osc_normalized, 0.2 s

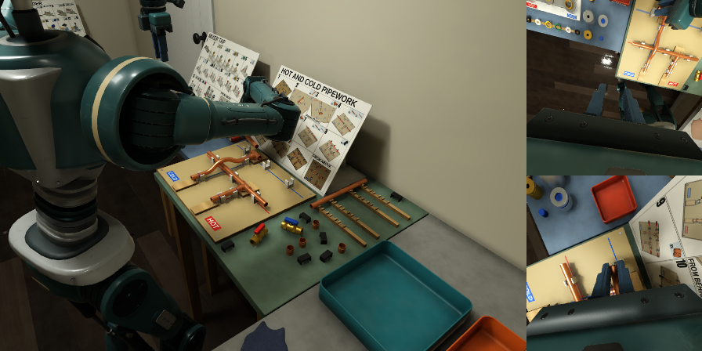R 594 -39 93, 19 32 -93, 85 -53 -1, 14. L 444 151 363, 0 0 -100, -40 -92 0, 30. Base. Camera -301 -658 683, 70 43 -58, 53 -85 1

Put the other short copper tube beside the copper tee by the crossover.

[0.093, 0.168, -0.044, -0.011, 0.001, 0.111, 1.00, 0.000, 0.000, 0.000, 0.000, 0.000, 0.000, 0.45, 0.000, 0.000, 0.000]
